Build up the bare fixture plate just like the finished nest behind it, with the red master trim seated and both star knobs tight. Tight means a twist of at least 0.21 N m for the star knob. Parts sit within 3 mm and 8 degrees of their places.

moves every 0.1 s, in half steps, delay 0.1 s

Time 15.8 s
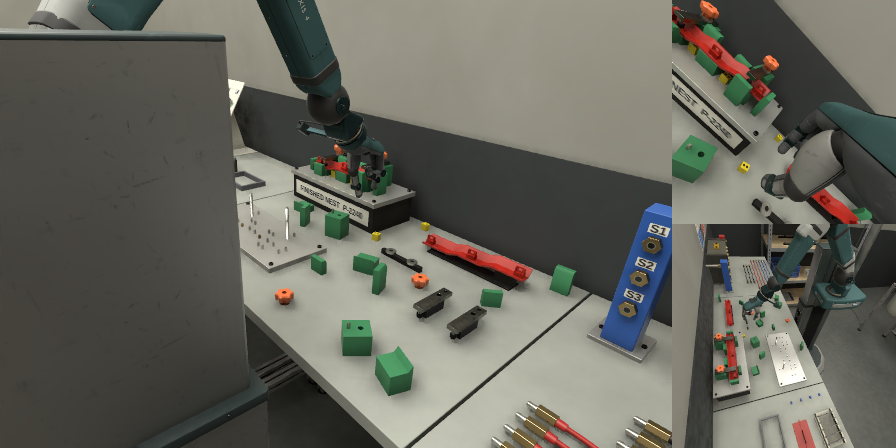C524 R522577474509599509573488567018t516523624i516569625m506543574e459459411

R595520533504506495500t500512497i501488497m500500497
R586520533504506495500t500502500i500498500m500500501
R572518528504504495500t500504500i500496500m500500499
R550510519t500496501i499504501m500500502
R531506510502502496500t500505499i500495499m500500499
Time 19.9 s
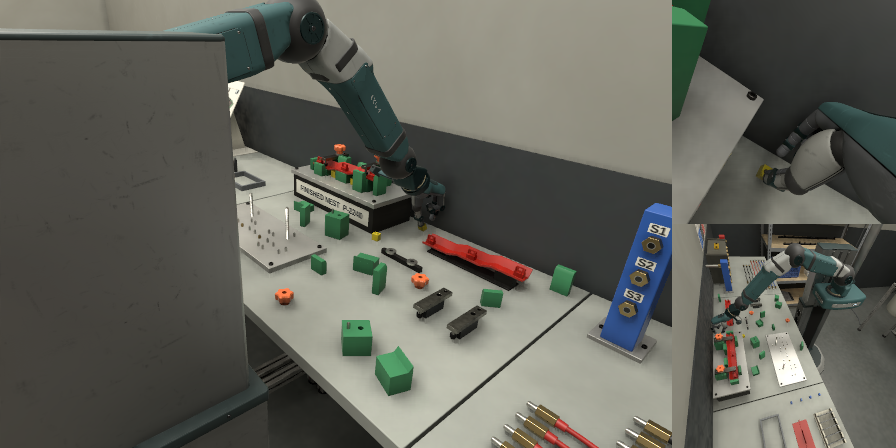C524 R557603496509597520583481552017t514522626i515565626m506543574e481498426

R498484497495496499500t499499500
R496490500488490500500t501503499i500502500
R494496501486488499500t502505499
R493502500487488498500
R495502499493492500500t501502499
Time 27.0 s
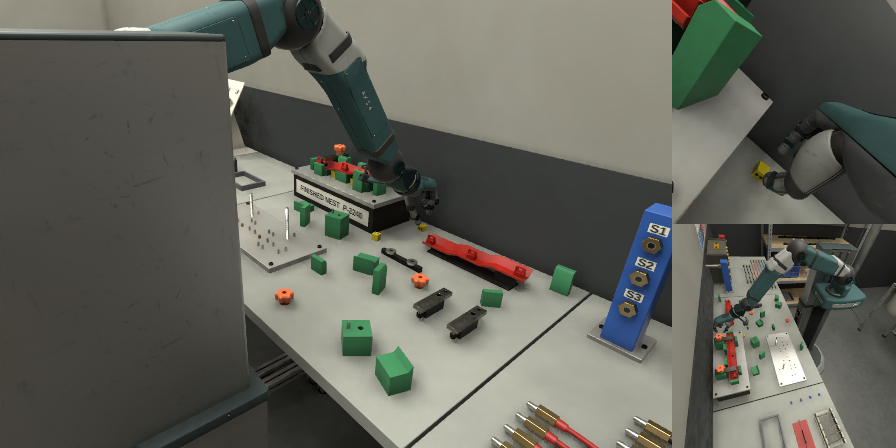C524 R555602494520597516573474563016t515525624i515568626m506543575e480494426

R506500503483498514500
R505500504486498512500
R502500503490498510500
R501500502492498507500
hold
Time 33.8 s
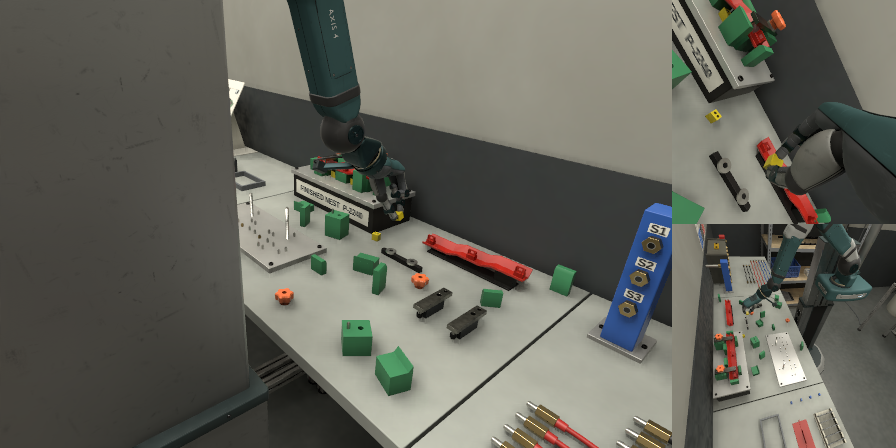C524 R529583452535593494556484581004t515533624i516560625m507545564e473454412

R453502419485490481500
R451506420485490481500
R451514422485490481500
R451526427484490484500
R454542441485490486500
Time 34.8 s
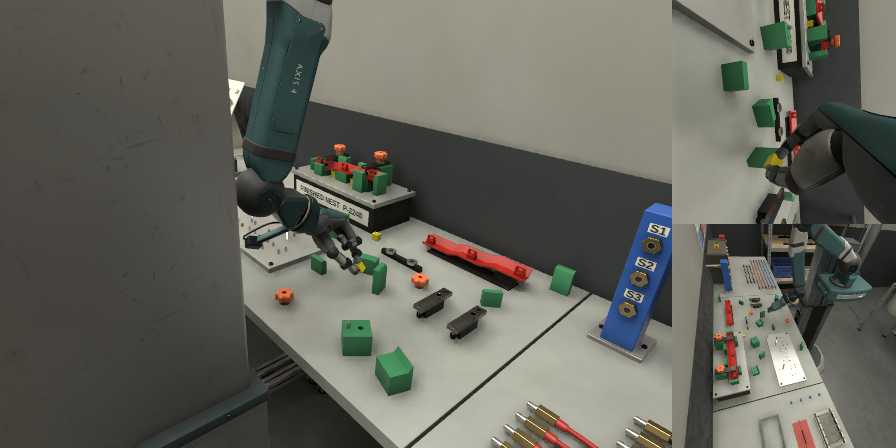C524 R508598422560578483537492592004t515533624i516560625m507545564e485471413

R493516495497498499500
hold
hold
hold
R500502500
R500508500
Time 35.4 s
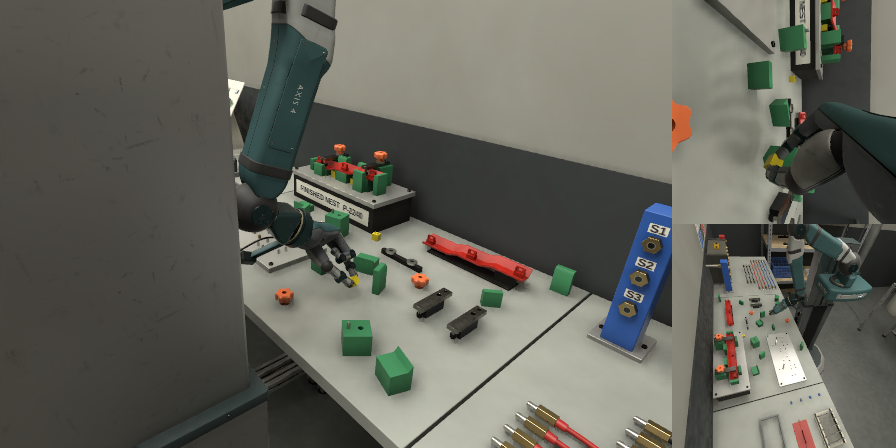C524 R506601421561577482536494593004t515533624i516560625m507545564e486474414

R500512500
R503512501
R501512502
R500512500
R497512499
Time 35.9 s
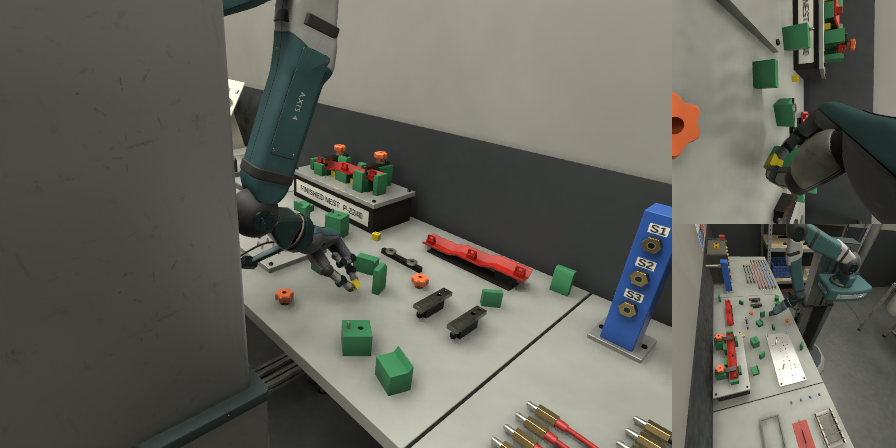C524 R507604421561577482536493593004t515533624i516560625m507545564e487478414

R500512500
R501512502
R501510502
R501508502
hold
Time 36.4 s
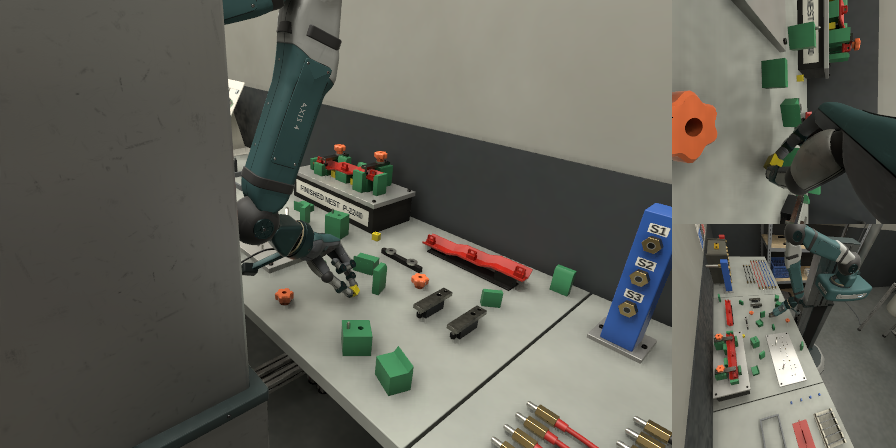C524 R507607421561577482536494593004t515533624i516560625m507545564e488481415

hold
R500500500
hold
Rt500509497i501492497m500500499
Rt500504499i500496499
Rt500499500i500501500m500500501
Rt500497500i500503500m500500501
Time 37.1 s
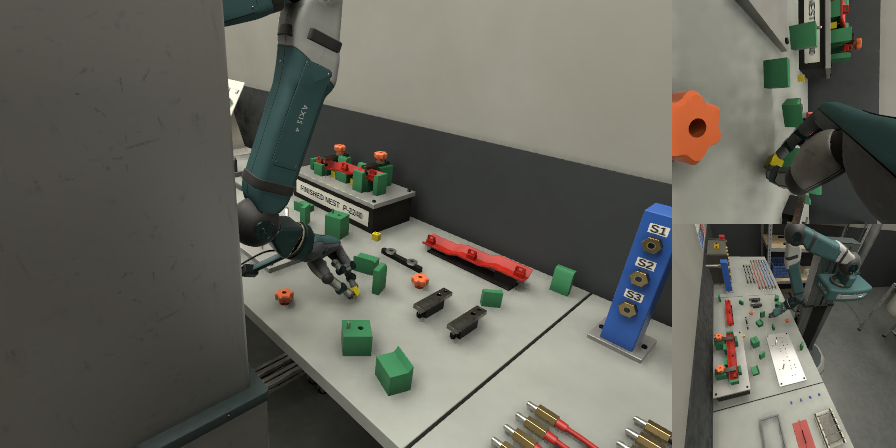C524 R507607421561577482536494593005t515532624i516561625m507545563e488481415

Rt500495500i500505500
Rt500494500i500506500m500500502
Rm500501504
Rt500497501i499503501m499500506
Rt500498501m499500506
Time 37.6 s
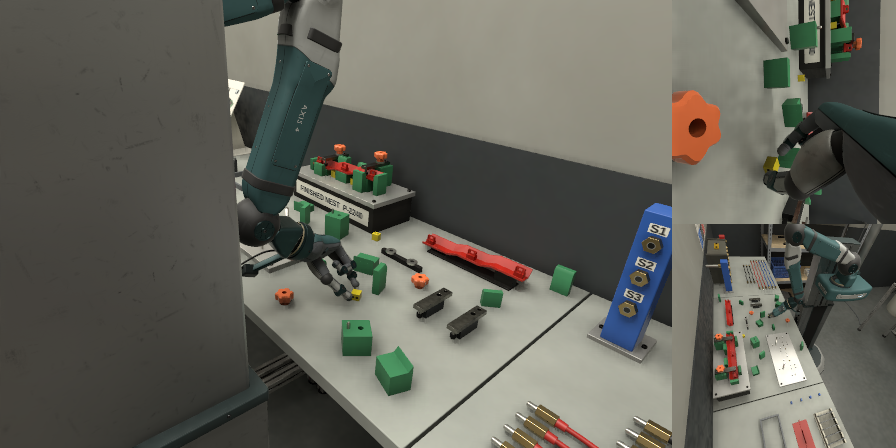C524 R507607421561577482536494593016t515526624i515568625m507545568e488481415

Ri500501500
hold
Rm500500502
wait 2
R499492498m500499501
R499480498t501499499i500501500
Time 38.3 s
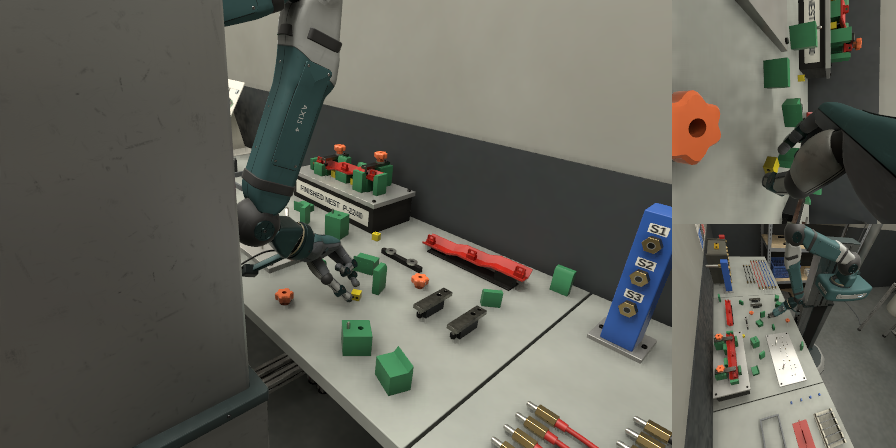C524 R507607421561577482536494593017t515524625i515569625m506544573e488480415

R499468498504504502500m500499501
R500462500507508505500t500499500m500500501
R503470498511514512500
R506482499516520516500
R506492499520522519500
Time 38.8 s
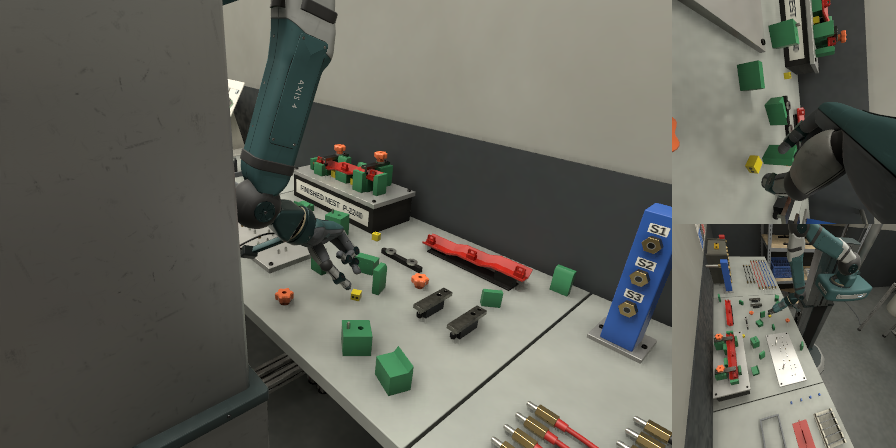C524 R507600421551584484547488588018t515523624i516570625m506543574e485471412

R506494499520524519500
R505496497520526519500
R505496497520526519500
R505496497520526519500
R505496497520526519500
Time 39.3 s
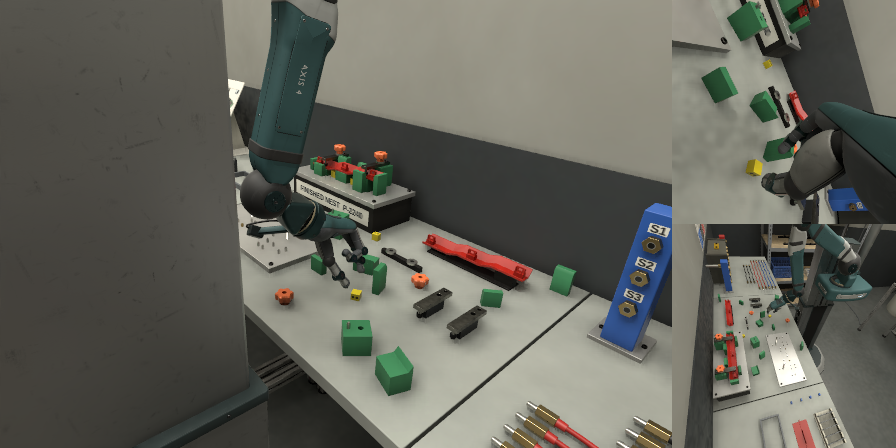C524 R507599420535593489565484574018t515523624i516570625m506544574e485466409

R505496497520526519500
R505496497519526517500
R505496497519526517500
R505496497519526517500
R504496495519526517500
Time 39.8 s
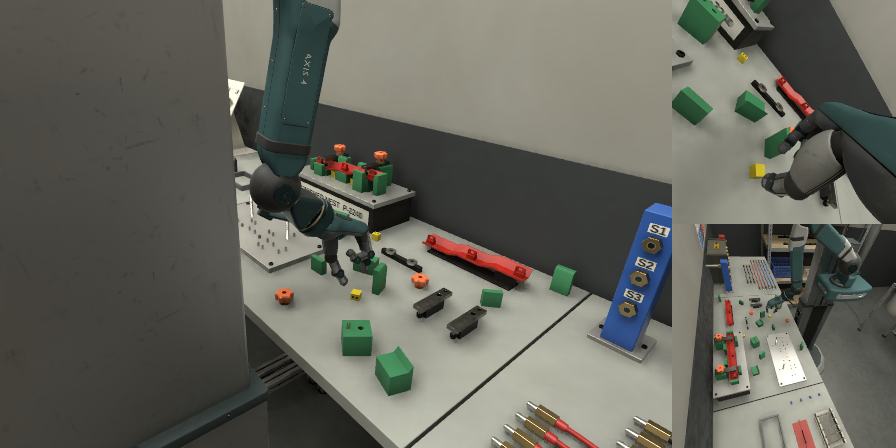C524 R508598420519598500583485554018t515523624i516570625m506544574e484463406

R504496495519528517500
R502498496520528514500
R502500496522528510500
R501504495523528508500
R503504494524528505500
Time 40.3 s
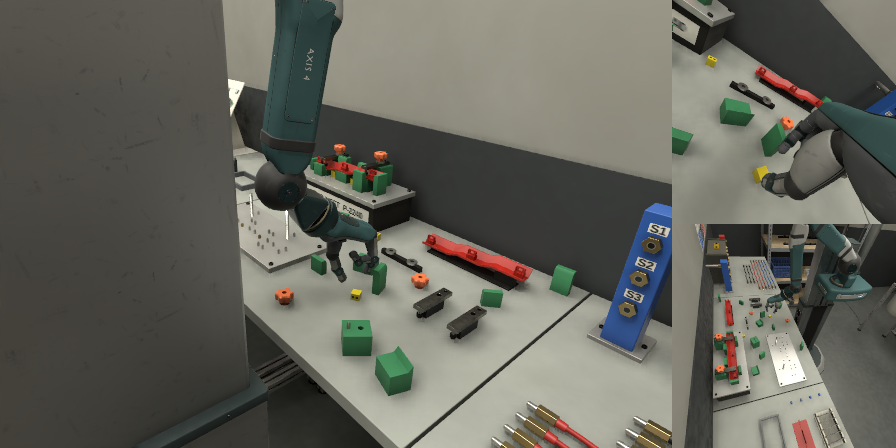C524 R508598420509598517596487526018t515523624i516570625m506544574e485462404

R503506494525526504500
R501506495525526504500
R501506495525526504500
R500506493525526504500
R500506493527526503500
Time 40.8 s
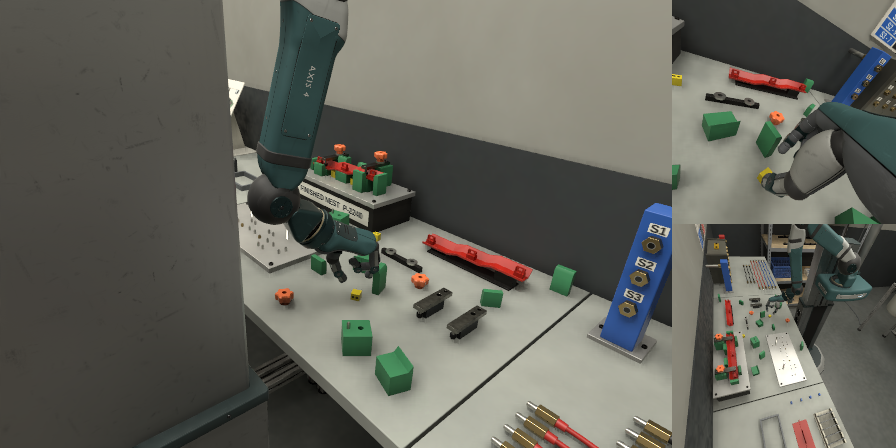C524 R509599419511593534599488502018t515523624i516570625m506544574e488468403

R500506493527526503500
R501506495527524503500
R501506495527524503500
R500506496528524505500
R500506496528524505500
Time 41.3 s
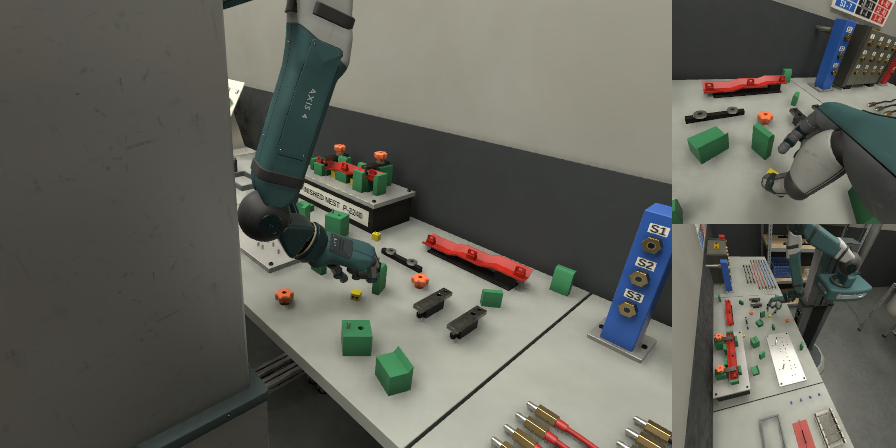C524 R509600419518583553597493478018t515523624i516570625m506544574e492475403

R500508496525522504500
R500510496523518503500
R499512498514512501500
R499514498
R500510500
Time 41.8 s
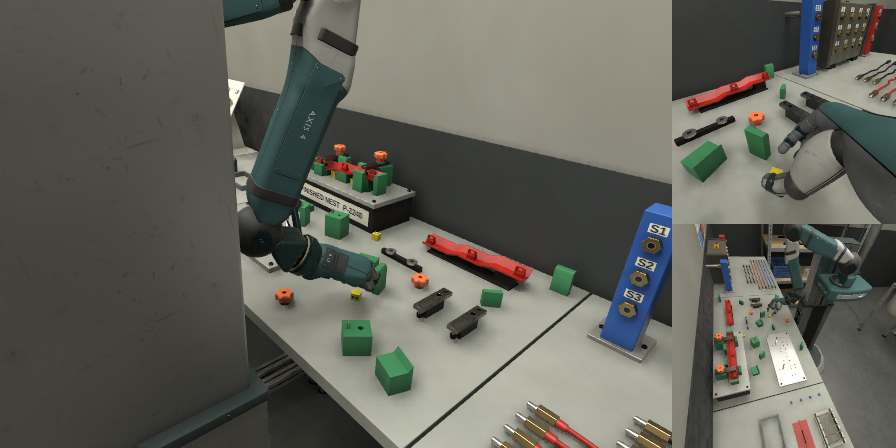C524 R509603418523574563594500465018t515523624i516570625m506544574e495482403

R500504500500500500500
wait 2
R500502500
R500506500498500501500
R499510498498498501500
R499512498
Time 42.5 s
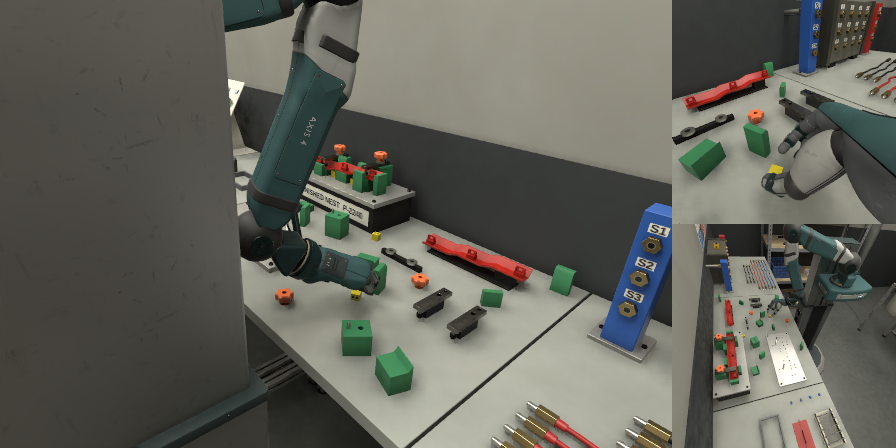C524 R509604418523575563594501465018t515523624i516570625m506544574e495483403

R500512500
R500512500
R500512500
R500512500
R502512499
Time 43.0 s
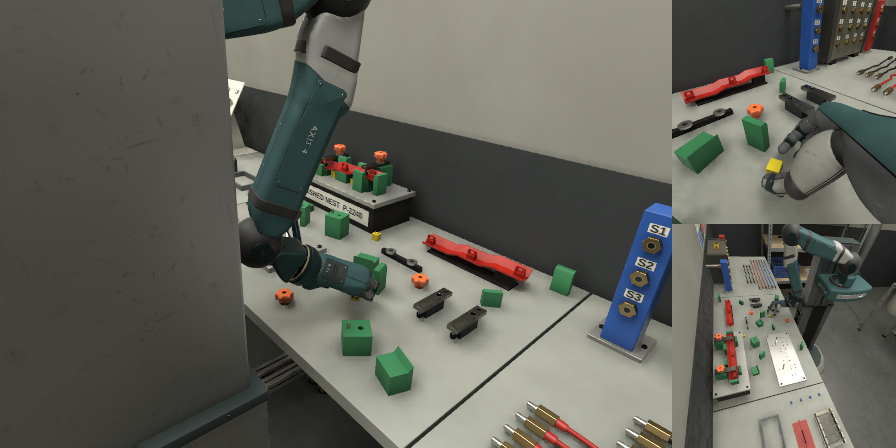C524 R509608418523575562594500465018t515523624i516570625m506544574e496487404

R502510499498500501500
hold
R500500500500500500500
hold
hold
R499500498t500506500i500496500
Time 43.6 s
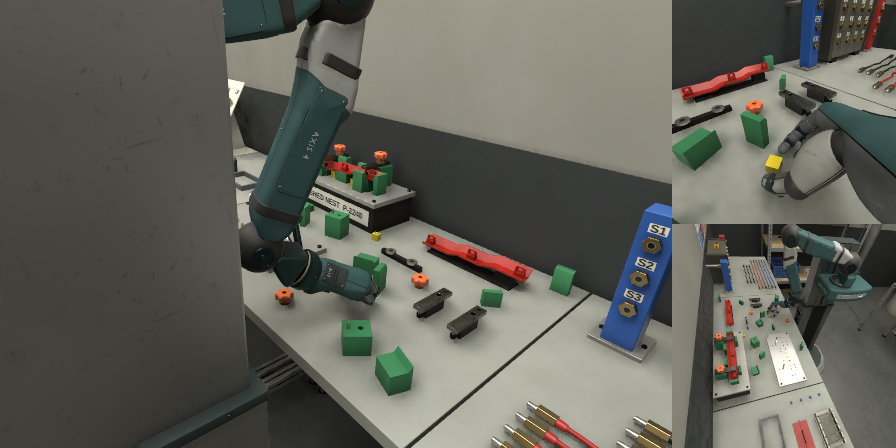C524 R509609418522575562594500466018t515523624i516570625m506544574e496488404

R497502499
hold
Rt499505500i499496500
Rt499505500
Ri500496500
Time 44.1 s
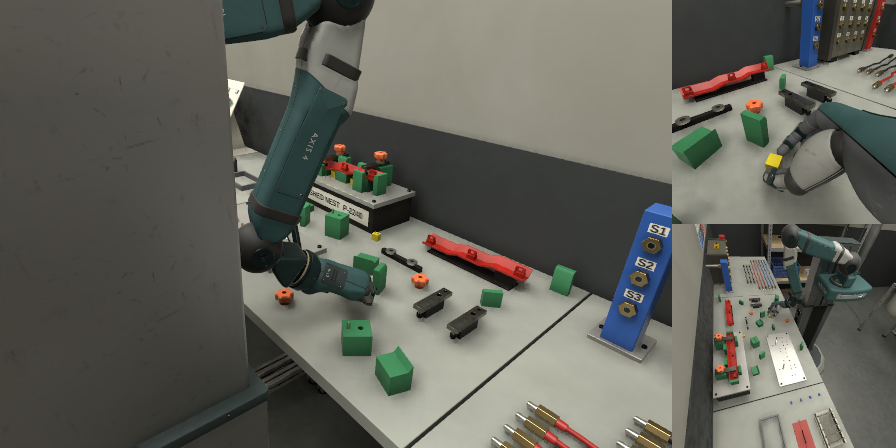C524 R509609418522575562594500466009t516530625i515565625m506544574e496488404

Rt499505500i500495500
Rt499505500
Rt499503500i500497500
Rt500506498i501494498m500500499
Rt500512495i502489496m500500497
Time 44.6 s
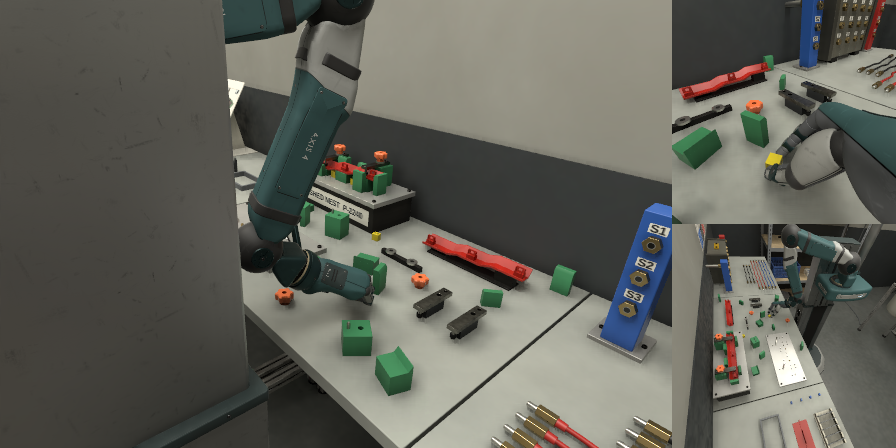C524 R509609418522575562594500466004t516533625i515562626m506544574e496488404

Rt501516494i503485495
Rt500513495i502488496m500500497
Rt500508498i501493498m500500497
Rt499506498i500494498m500500497
Rm500500497
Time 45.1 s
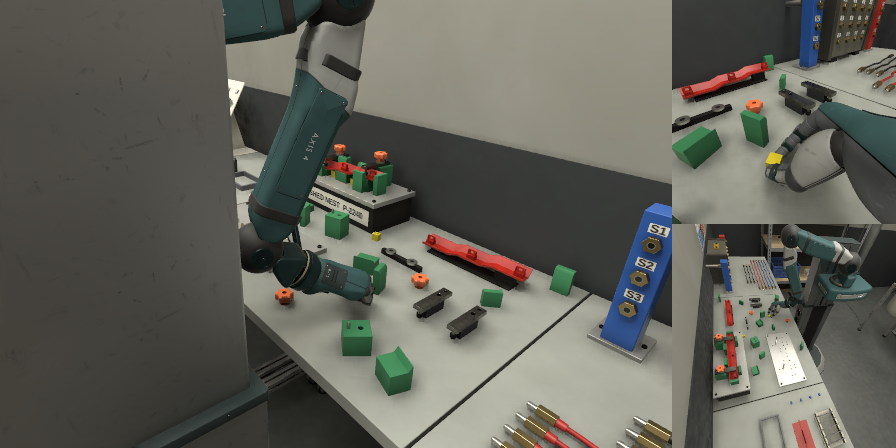C524 R509609418522575562594500466003t516534624i516562625m506544569e496488404

R500498500m500500497
R499486498m500500497
R500472500497498499500
R500462504493492500500t501507498m500500497
R501458513486486499500
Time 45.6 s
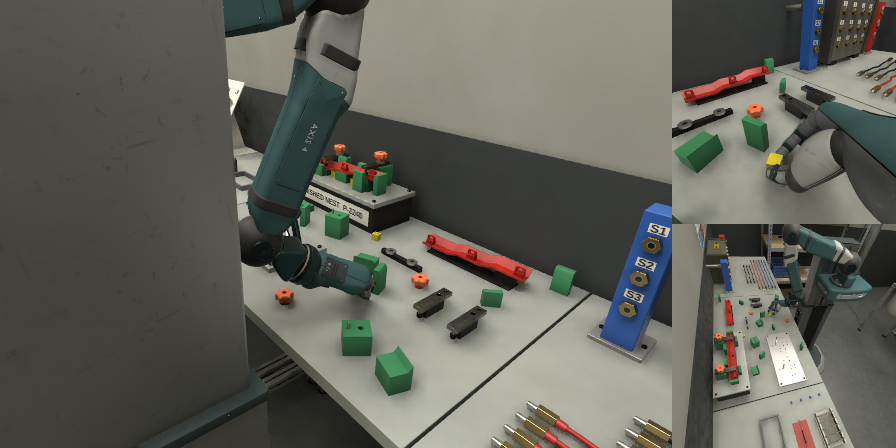C524 R509603419521577560595499469004t516534624i515562625m506544565e495482403

R501462518479480500500
R501466518477478500500
R499470519477476500500
R498470520477476500500
R499470522477474500500
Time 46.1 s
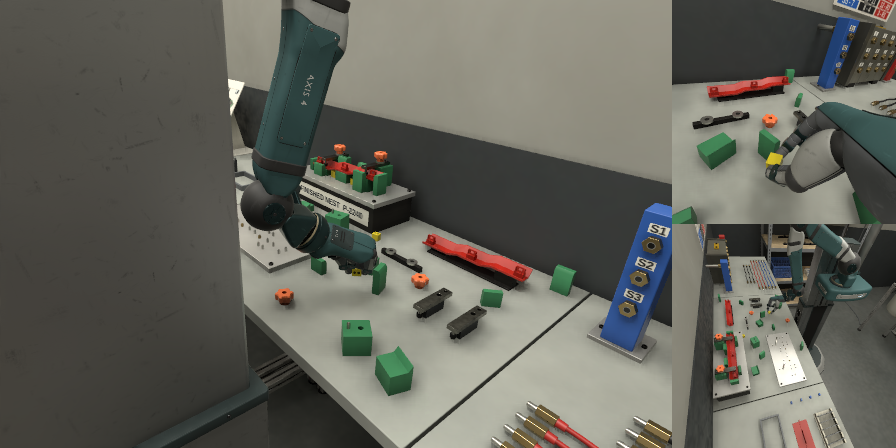C524 R509596422511587548599494487004t516534624i515562625m506544564e487467404

R499470522477474500500
R499472522478474501500
R499474522478474501500
R499474522479474500500
R498472520478474499500
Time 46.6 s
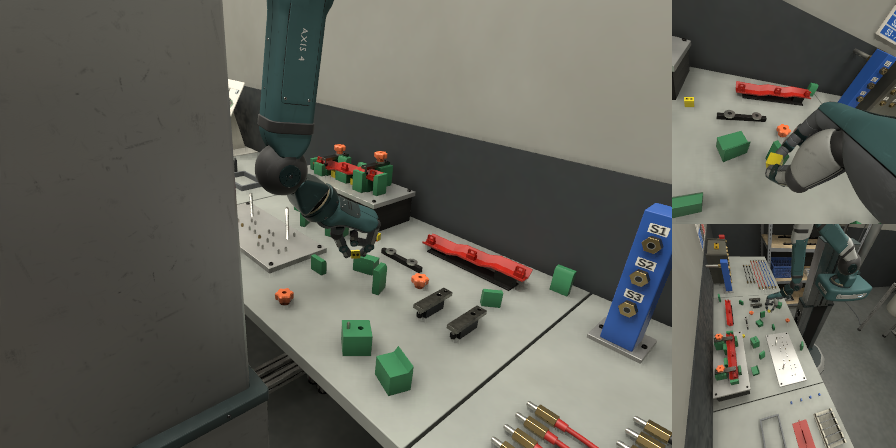C524 R508590427503595531599494511004t516534624i515562625m506544564e478454404

R498470520480474498500
R499472519481474499500
R499474519481476499500
R498478517484478500500
R498484513488484500500
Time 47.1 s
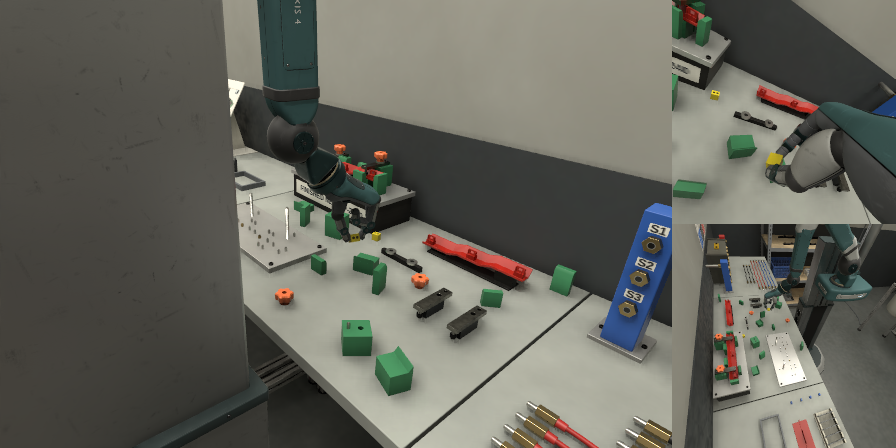C524 R508583431499599515594496533003t516534624i515562625m506544564e469446402

R498492508493490500500
R498496504
R498498501498498501500
hold
hold
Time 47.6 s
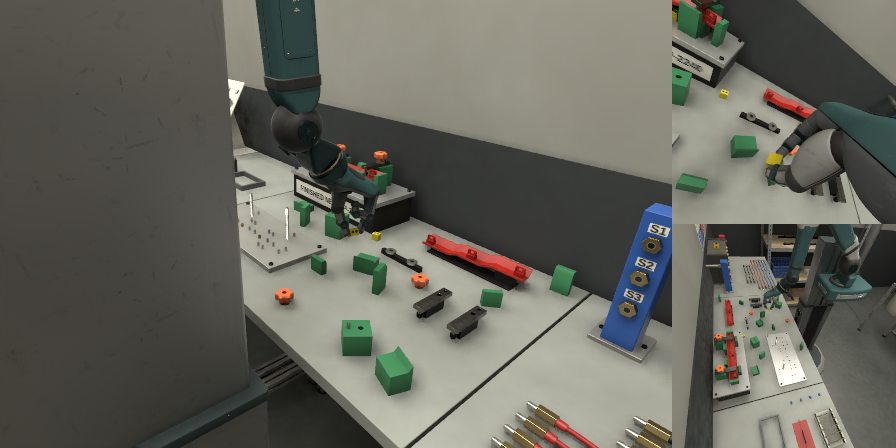C524 R507582431498599511592498538003t516534624i515562625m506544564e468444402

hold
B503500492
B507500478
B512500461
B516499446
R502500499 B520499435
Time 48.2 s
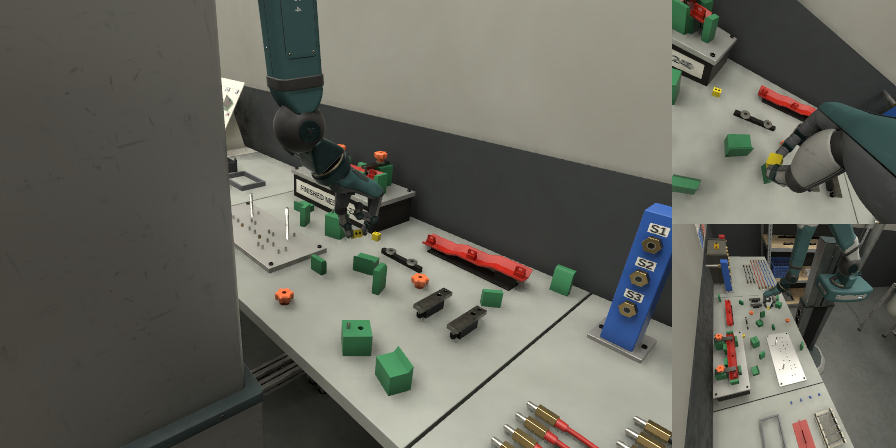C524 R510582428499599511595498531003t516534624i515562625m506544564e469444402

B522499428
B523498425
B522498425
B521498431
B518499442
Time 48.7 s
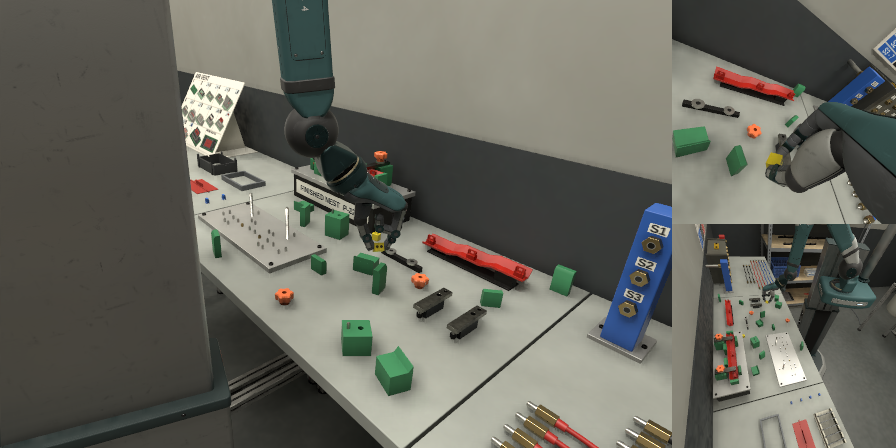C524 R519582414502599511600498506003t516534624i515562625m506544564e472444399

B515499454
R500500500 B510499468
B504500483
R500500500 B495500491
B481500487
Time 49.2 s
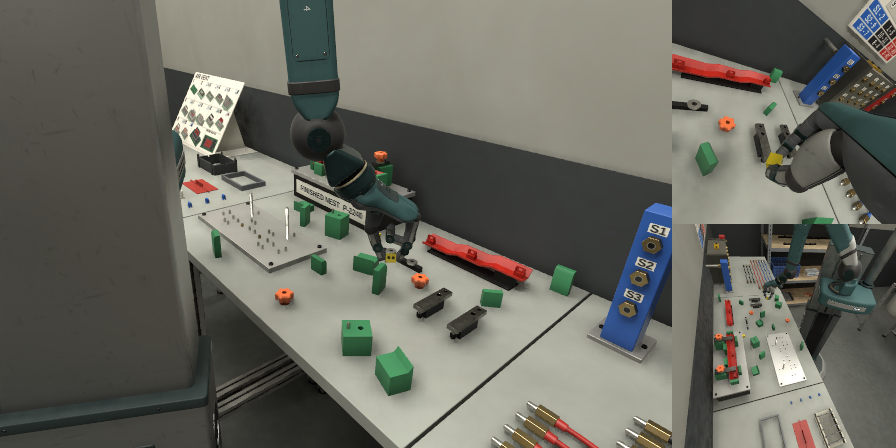C524 R522582407503599511600498493003t516534624i515562625m506544564e473444398

B465500476
B452501465
B444502458
B440502456
B443502459
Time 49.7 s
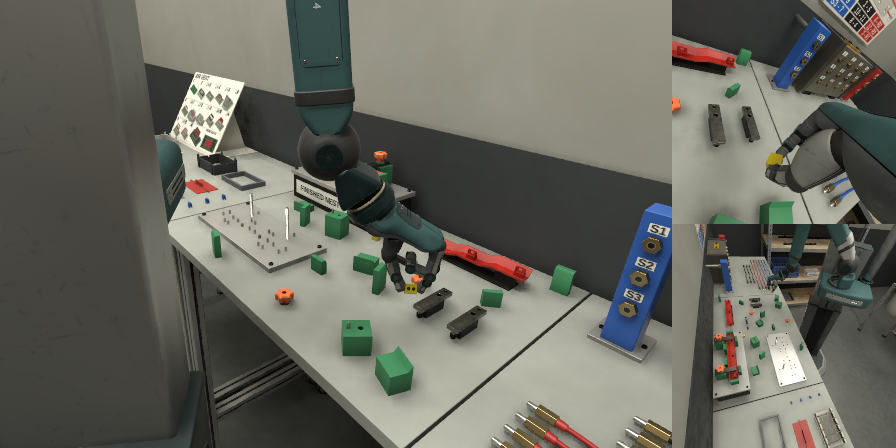C524 R527582375504599510599498483003t516534624i515562625m506544564e479444368

Rt502506498m500501500 B451502465
B463501473
B479500486
B492500499
B496500513
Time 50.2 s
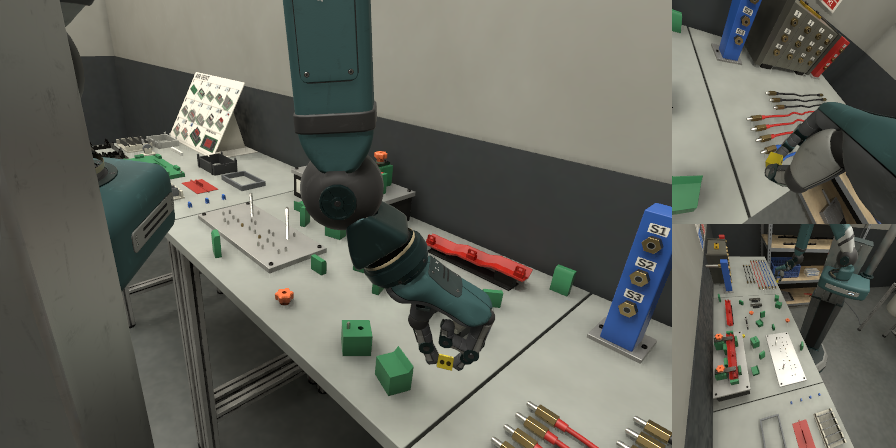C524 R529582346505599510596498474004t517534624i515562625m506545564e480444347

B493500528
R499500498 B488500542
B484499554
Rt499506499 B480499564
B478499571
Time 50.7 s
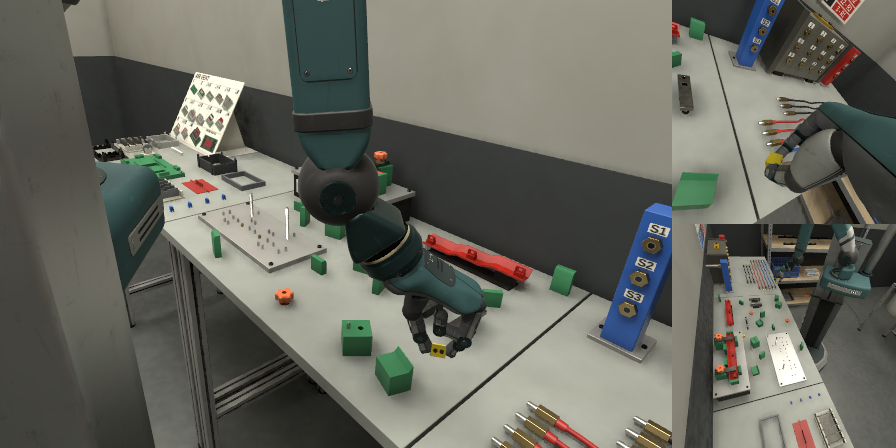C524 R528582355504599511599498487004t517534624i515562625m506545564e479444350

B477499576
R500500500 B476498580
B476498580
B476498576
B478499570
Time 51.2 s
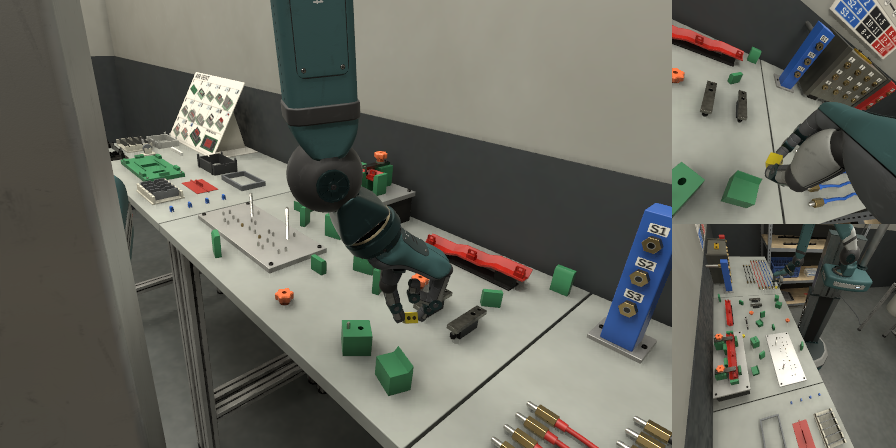C524 R521582371501599511599498514004t516534624i515561625m506545564e476444352

B480499562
B484499553
B488499541
R500500500 B492500527
B496500512
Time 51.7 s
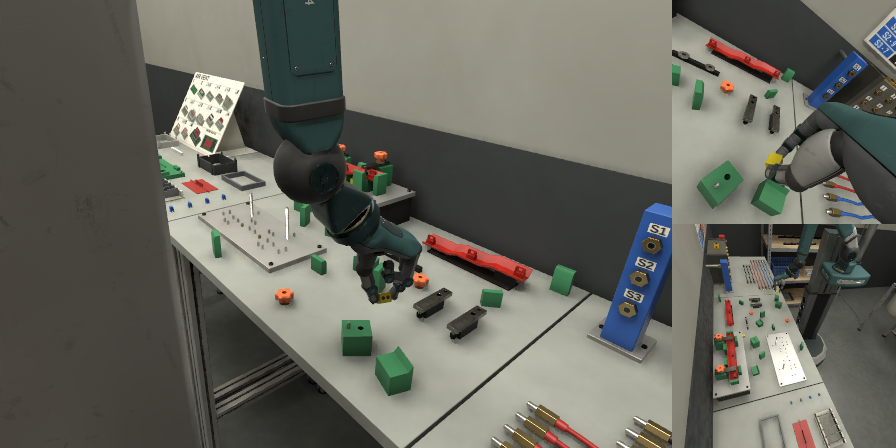C524 R515582380498599511594498533004t516534624i515561625m506545564e474444353

R502500499
hold
hold
hold
R489500513499492498500
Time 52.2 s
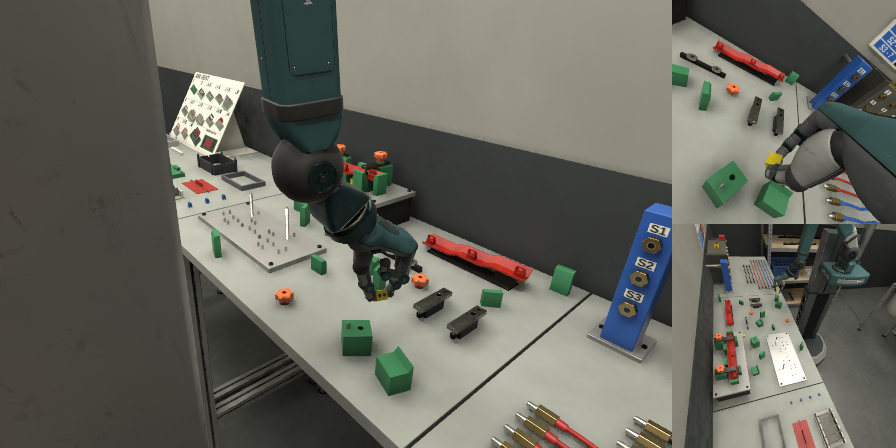C524 R515582380498599511594498534004t516534624i515561625m506545564e474444353

R477500527495484496500
R466498541493474492500
R460496551492468491500
R456498555492464491500
R455500558492464491500
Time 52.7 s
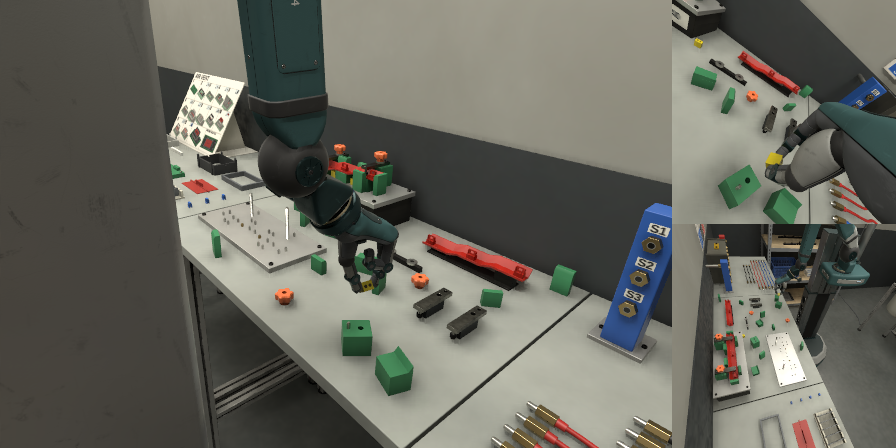C524 R508582388502600506586495552004t516534624i515561625m506545564e470444359

R452500557492464491500t501508498i501492498
R451498556492464491500t501507498i501493498
R449498555494464490500
R447498556494464490500t500506498i501494498m500500499
R448498558494464490500
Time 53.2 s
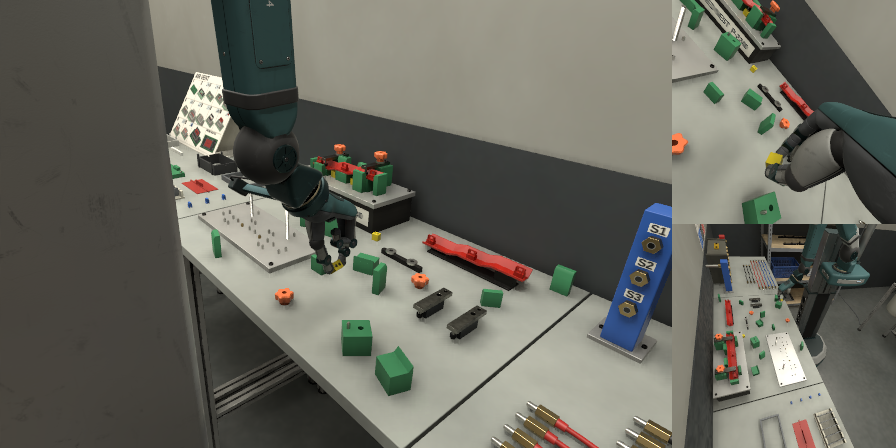C524 R495581403512599501562492578004t516534624i515561625m506545563e463444367

R449498559496464489500t500508498i501492498
R450498561496464489500t500509497i501491497
R449496564496464489500t500508498i501492498
R449498564496466489500t501509497i502491497
R449500559496466486500t500507498i501492498
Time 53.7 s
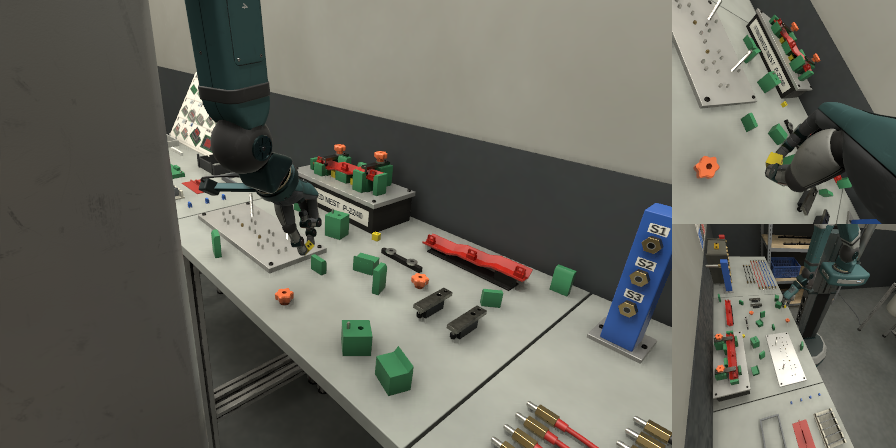C524 R483581418523597501534491594003t516534624i516561625m507545563e455445374

R447502560496464486500t501509497i502491497
R444502562496464486500t501511497i501489497
R444500562496466486500t500509497i501491497
R446496563498466485500t501510497i502489497
R446498566500466484500t501512496i502488496
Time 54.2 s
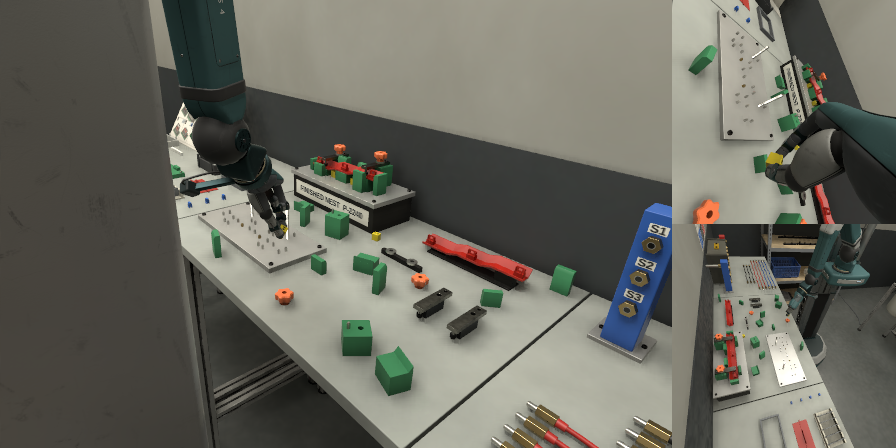C524 R472581432533594506505492600003t516534624i515561625m507545563e447447381

R445504569500466484500t501510497i502489497
R448508574502466483500t501509497i501491497
R453510578503468482500t501510497i502489497
R454512580505468481500t501512496i502488496
R455512579504468479500t501514496i502486495
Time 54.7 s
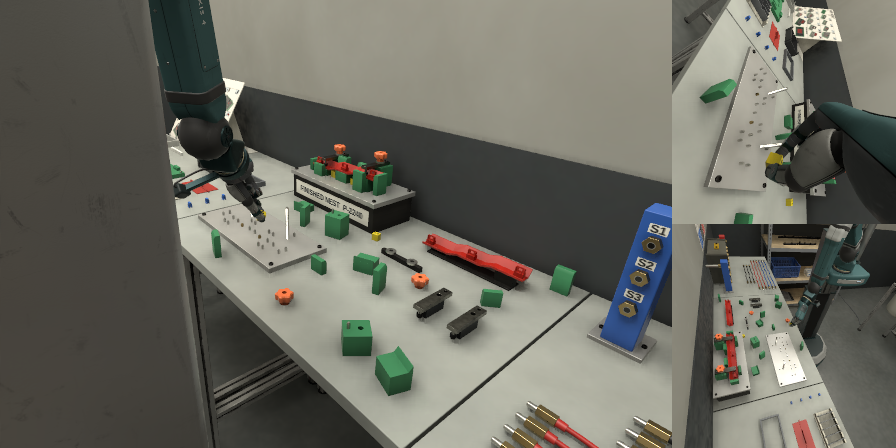C524 R459582453545587520472493596003t517534624i516561625m507545563e440453390

R456514581506470478500
R458514584508470477500t501514495i502486495
R459514586508472477500
R460514587509472476500
R458520591509472476500
